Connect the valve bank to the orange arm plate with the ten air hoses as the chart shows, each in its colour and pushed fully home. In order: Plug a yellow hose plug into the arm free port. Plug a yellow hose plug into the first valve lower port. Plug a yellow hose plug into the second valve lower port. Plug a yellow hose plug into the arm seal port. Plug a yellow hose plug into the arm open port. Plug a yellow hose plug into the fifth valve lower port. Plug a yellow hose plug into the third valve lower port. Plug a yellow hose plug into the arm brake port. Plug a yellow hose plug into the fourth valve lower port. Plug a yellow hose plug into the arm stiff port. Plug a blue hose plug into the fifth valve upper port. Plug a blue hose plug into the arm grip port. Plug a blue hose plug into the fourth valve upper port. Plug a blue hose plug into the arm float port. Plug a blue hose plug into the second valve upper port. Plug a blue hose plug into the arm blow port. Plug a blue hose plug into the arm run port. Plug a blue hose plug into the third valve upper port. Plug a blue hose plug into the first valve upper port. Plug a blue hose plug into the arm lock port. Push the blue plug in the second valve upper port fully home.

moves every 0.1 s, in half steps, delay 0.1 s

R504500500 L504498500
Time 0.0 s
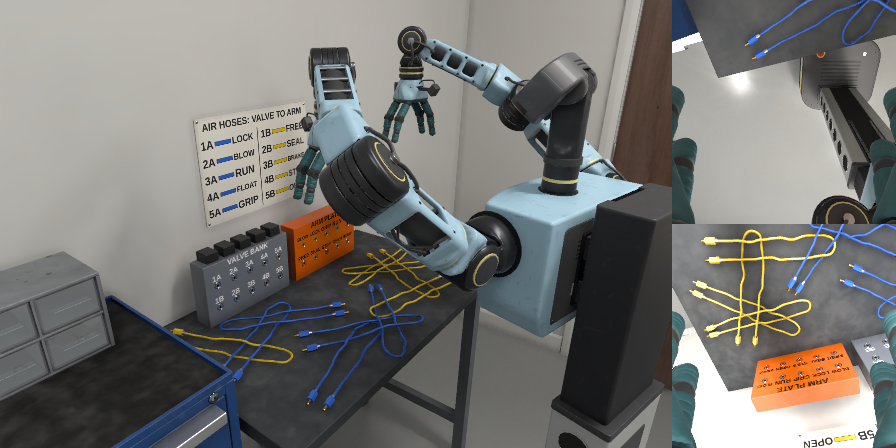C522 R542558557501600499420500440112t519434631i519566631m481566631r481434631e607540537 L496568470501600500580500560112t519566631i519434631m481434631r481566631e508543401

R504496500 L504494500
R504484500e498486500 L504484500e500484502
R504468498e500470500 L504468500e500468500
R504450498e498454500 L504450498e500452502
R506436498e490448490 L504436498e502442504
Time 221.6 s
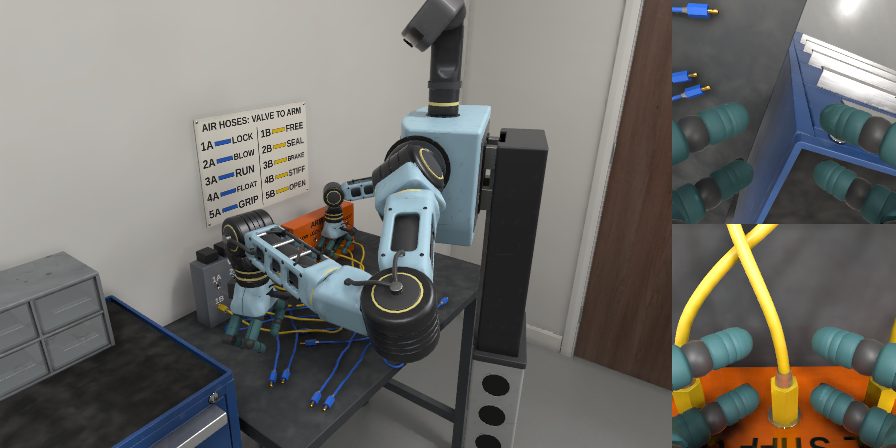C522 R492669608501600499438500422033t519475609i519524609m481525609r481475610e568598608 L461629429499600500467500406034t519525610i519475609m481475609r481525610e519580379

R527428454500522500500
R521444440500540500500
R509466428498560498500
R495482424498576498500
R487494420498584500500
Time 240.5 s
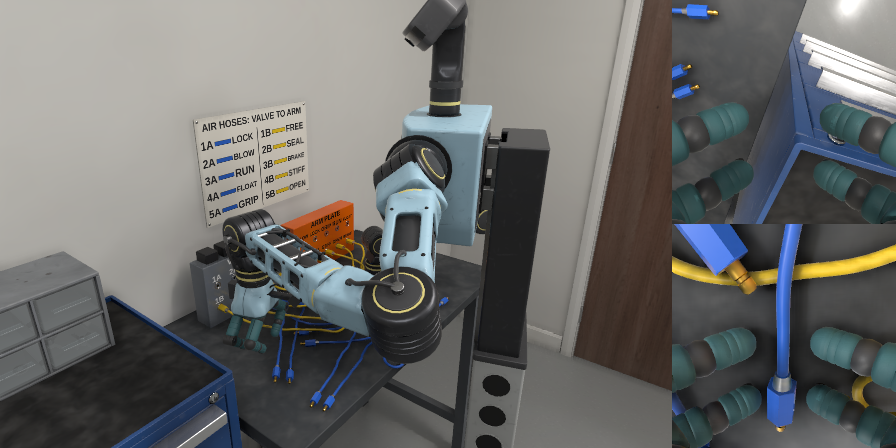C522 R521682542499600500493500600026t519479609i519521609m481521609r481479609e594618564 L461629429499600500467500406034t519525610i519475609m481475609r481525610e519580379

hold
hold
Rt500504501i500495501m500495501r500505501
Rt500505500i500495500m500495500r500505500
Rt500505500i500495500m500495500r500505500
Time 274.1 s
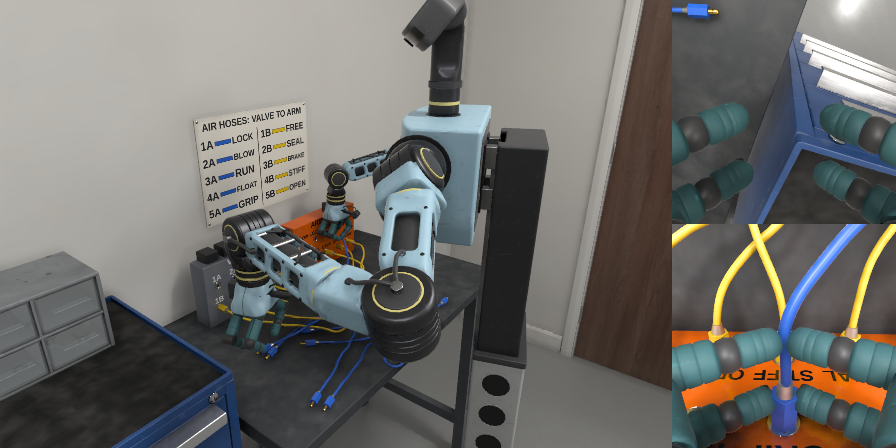C522 R493655608498600501440500420002t519491608i519509608m481513608r481488607e567580618 L461629429499600500467500406034t519525610i519475609m481475609r481525610e519580379

R502496498t500485501i500516501m500512501r500487502
R506486496t500485503i500517502m500513502r500487503
R510474492t500492501i500510501m500508501r500492501
R522452480500498498500t500497501i500503501m500503501
R534438464500496498500
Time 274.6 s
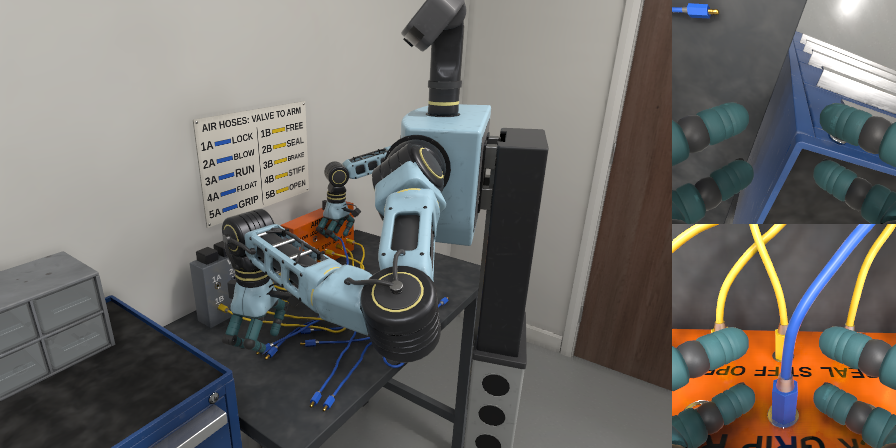C522 R494652607498600501440500420034t519475609i519525609m481525609r481475609e569578619 L461629429499600500467500406034t519525610i519475609m481475609r481525610e519580379

R545436437500488496500
R551444411498478496500
R550462385498468496500
R548478369498460498500
R542490361498456498500
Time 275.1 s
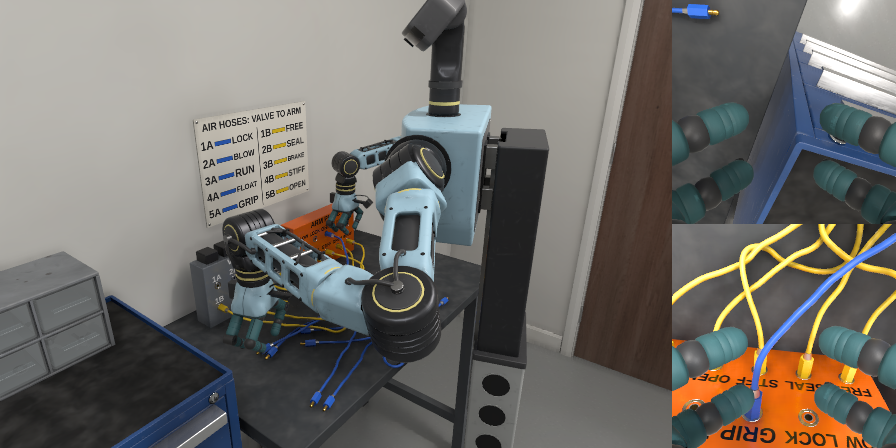C522 R503642589500600501453501412034t519475610i519525610m481525610r481475609e572574620 L461629429499600500467500406034t519525610i519475609m481475609r481525610e519580379

R534494360498452498500
R524494358498452498500
R518492358498452498500
R528490360498454498500
R544490363498456498500
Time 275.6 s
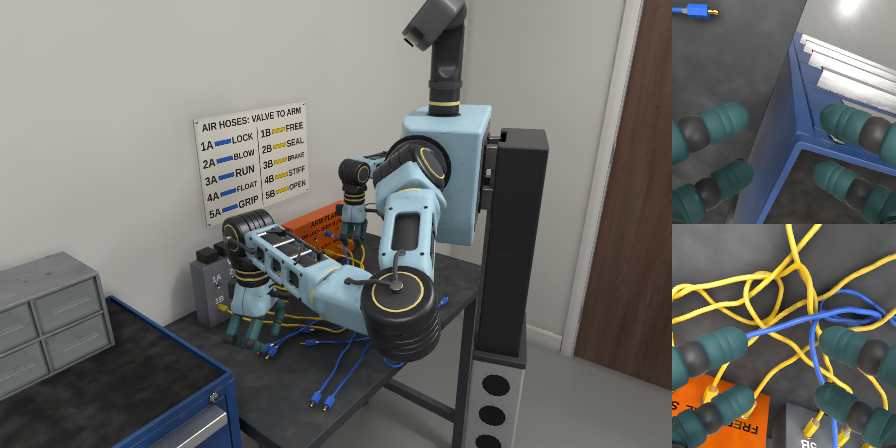C522 R508641561501600501484501401034t519475610i519525610m481525610r481475609e563587615 L461629429499600500467499406034t519525610i519475609m481475609r481525610e518580379

R552492387498464498500
R549496415500472498500
R535498452
hold
R508500492
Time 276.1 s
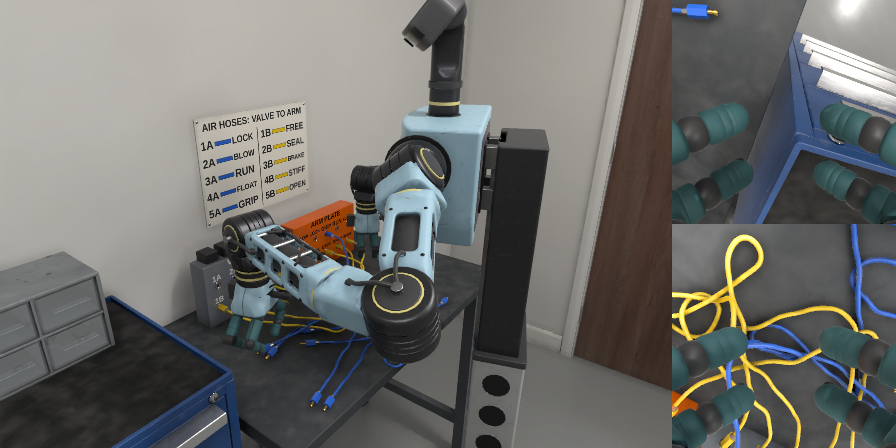C522 R516640545501600501502501400034t519475610i519525610m481525610r481475609e556595609 L461629429499600500467500406034t519525610i519475609m481475609r481525610e519580379

R504500498
R504500500498500500500
hold
hold
hold
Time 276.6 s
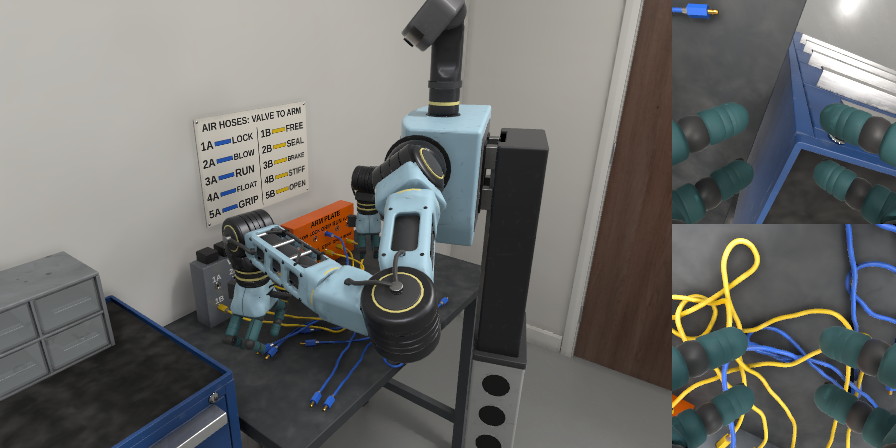C522 R517640545501600501502501400034t519475610i519525610m481525610r481475609e556595609 L461629429499600500467500406034t519525610i519475609m481475609r481525610e519580379

R486494514500502500500 L506500516500506500500
R466490532498506502500 L510504534500512500500
R449484567500510502500 L515510568500524500500
R443480597500516502500 L515516596500534502500e398402501
R460478611500516500500 L517518600500538502500e360318520
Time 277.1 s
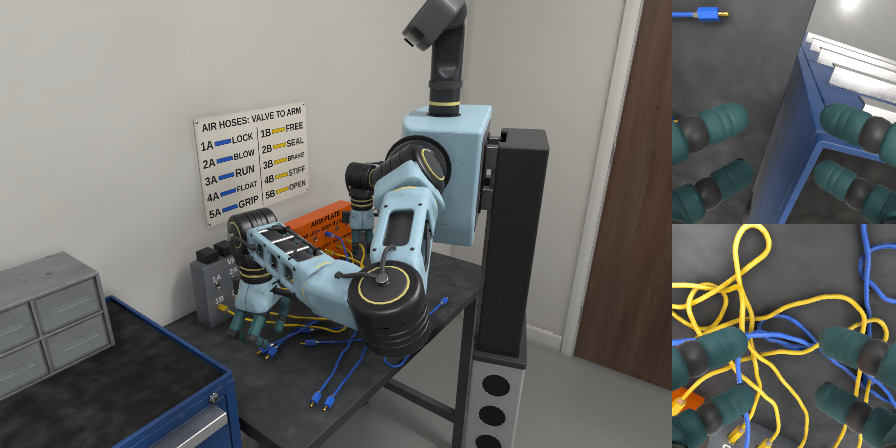C522 R510638553501600500498500400034t519475610i519525610m481525610r481475609e558591612 L462630438499600500457499410034t519525610i519475609m481475609r481525610e510573378

R484478612500516502500 L519518592500534500500e349274552
R504480610500516502500 L523516584500530498500e359296590
R524476616500516502500 L531518600502534498500e368354622
R538472627500520500500 L544522621504542498500
R552468633500522500500 L564524631504548498500
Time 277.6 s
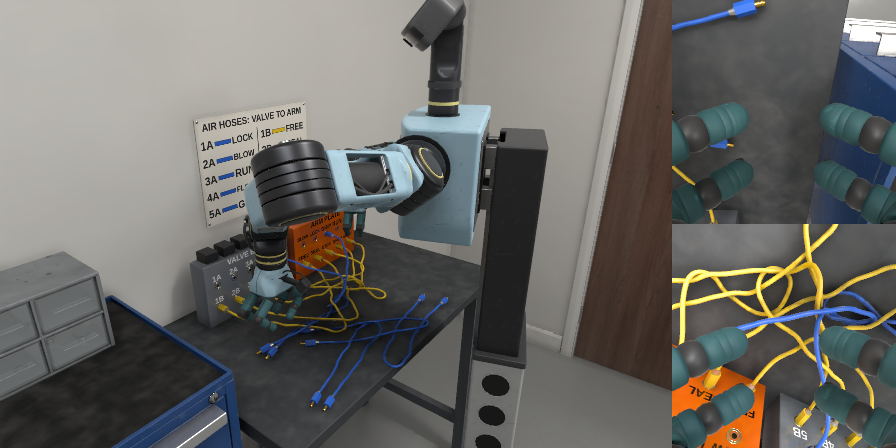C522 R510633576501600499486500401034t519475610i519525610m481525610r481475609e572573620 L466634456498600497437497422034t519525610i519475609m481475609r481525610e481537395

R560466631502522500500 L582526629506548496500
R562468619502522502500 L583522605506542496500
R559470605502522502500 L573518575506532496500
R551476581500520500500e556406471 L551510545506522498500
R537480559500514500500
